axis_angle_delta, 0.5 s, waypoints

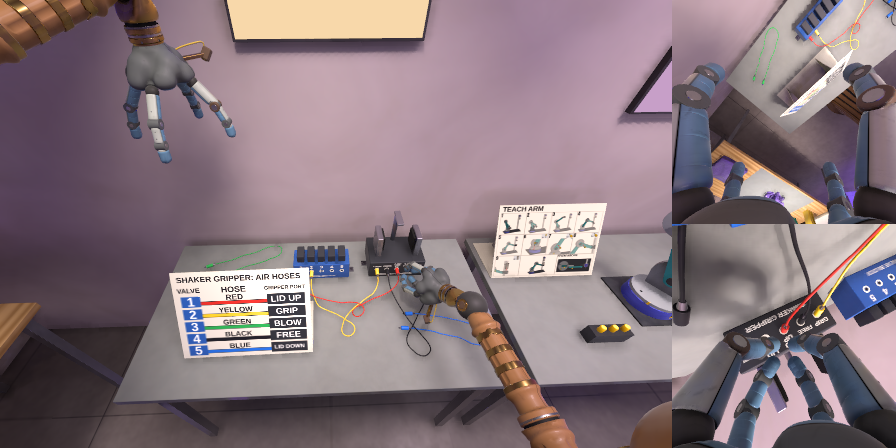R 734 -301 98, 78 35 -53, 39 39 83, 23, tips 0 -21 179, 21 0 179, 0 21 178, -21 0 178. L 765 336 657, 0 0 -100, 0 -100 0, 195, tips 0 110 179, 110 0 179, 0 -110 179, -110 0 179. Base. Camera 120 -2 964, 72 -3 -70, -4 -100 0

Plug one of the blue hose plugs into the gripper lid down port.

right position: -3.8 -0.9 0.5; rotation: -0.49 -0.11 0.86 32.6; gripper: 2.3; thumb: 0.0 -0.1 0.0; index: 0.0 0.0 0.0; middle: 0.0 0.0 0.0; ring: 0.0 0.0 0.0
left position: 0.0 -0.1 0.0; rotation: 0.40 -0.92 0.01 0.1
base: 0.0 0.0 0.0
